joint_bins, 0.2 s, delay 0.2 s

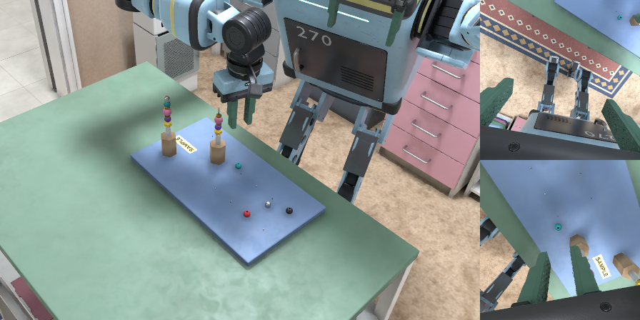R joints 122 25 -88 110 -85 93 -153, 433 -62 155, 0 0 -100, 85 -53 0, 26. L joints 148 31 -71 124 132 -101 102, 280 104 354, 0 0 -100, 0 -100 0, 110. Torso joints 393. Base. Camera 1219 368 854, -65 -35 -67, -52 85 6

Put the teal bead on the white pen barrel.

120 127 114 126 115 115 126 60 128 128 128 128 128 128 128 255 127 128 128 128
